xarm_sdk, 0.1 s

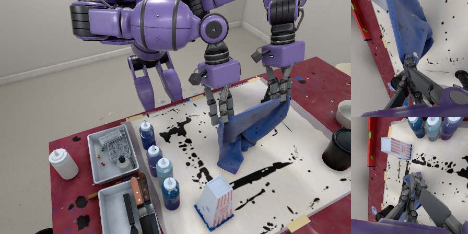R 728 -39 234, 39 0 -92, -92 0 -39, 0. L 731 173 237, 39 -1 -92, -92 0 -39, 0. Camera 1089 -334 708, -64 26 -72, 40 92 -3
right.set_servo_cartesian([728.0, -39.4, 234.0, -157.2, 0.1, -90.1])
right.set_gripper_position(0)
left.set_servo_cartesian([731.4, 172.8, 236.7, -156.9, -0.4, -90.4])
left.set_gripper_position(0)

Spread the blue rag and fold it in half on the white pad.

right.set_servo_cartesian([765.3, -41.7, 272.0, -148.6, 0.0, -90.1])
right.set_gripper_position(1)
left.set_servo_cartesian([768.3, 173.6, 273.7, -148.7, 0.1, -90.4])
